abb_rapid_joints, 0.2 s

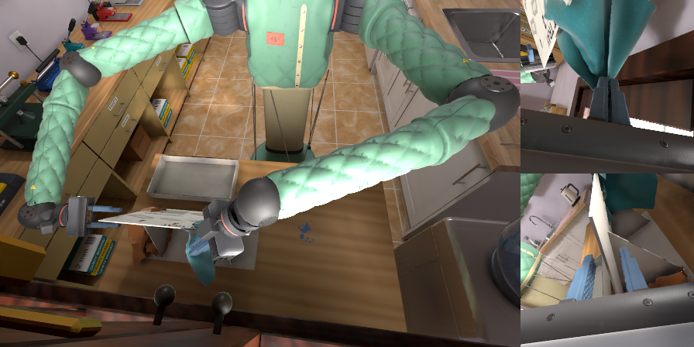R joints 77 63 -91 71 -13 86 -73, 812 -476 211, -12 97 -21, 87 0 -50, 33. L joints 96 23 -95 88 96 -37 -2, 907 -168 336, 31 -70 -64, 91 41 0, 2. Torso joints 722. Base. Camera 1025 19 868, -52 -10 -85, -11 99 -5
T_ROB_R: MoveAbsJ [76.8,63.0,-90.9,71.1,-13.4,85.7,-73.0], vmax, fine, tool0;
T_ROB_R: g_MoveTo 33.0;
T_ROB_L: MoveAbsJ [95.5,22.8,-94.9,87.8,96.4,-36.9,-2.4], vmax, fine, tool0;
T_ROB_L: g_MoveTo 1.6;
Set_torso [722.5];
Set_base [0.0,0.0,0.0];

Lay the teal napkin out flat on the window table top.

T_ROB_R: MoveAbsJ [77.5,62.2,-89.4,69.7,-11.9,86.2,-71.3], vmax, fine, tool0;
T_ROB_L: MoveAbsJ [95.5,22.8,-95.0,87.8,96.4,-36.9,-2.2], vmax, fine, tool0;
T_ROB_L: g_MoveTo 0.0;
